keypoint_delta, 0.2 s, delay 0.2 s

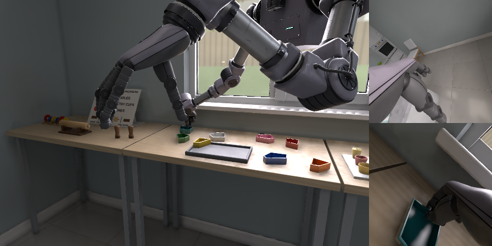R 18 400 1574, 0 100 0, 25 0 97, 0, tips 15 40 124, 21 54 125, 5 53 125, -11 40 60, -27 38 54. L -63 77 374, 0 100 0, 98 0 22, 96, tips 15 12 123, 26 -105 124, 5 -106 125, -16 -106 122, -40 -102 103. Base. Camera 429, 0 23 97, 100 1 0

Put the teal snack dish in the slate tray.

R500483501t503525488i499486494m500488493r500501497l500501497 L500500500 B500500500
